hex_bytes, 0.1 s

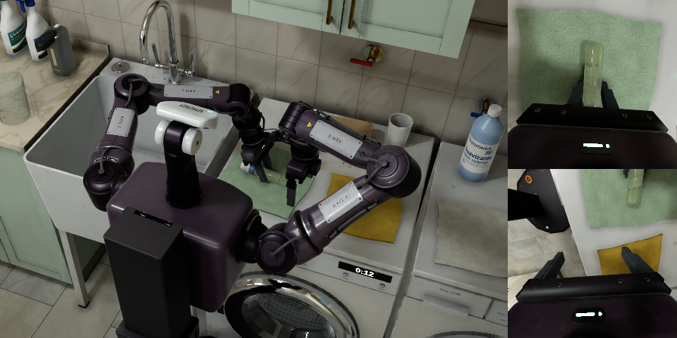R 144 1220 1159, 0 100 0, 46 0 89, 110. L 58 1340 1328, 30 94 -16, -46 0 -89, 31. Base. Camera 1361, 1 70 71, 100 -1 0

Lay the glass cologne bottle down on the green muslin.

8008008008008008000008008008008008008008B4800800800
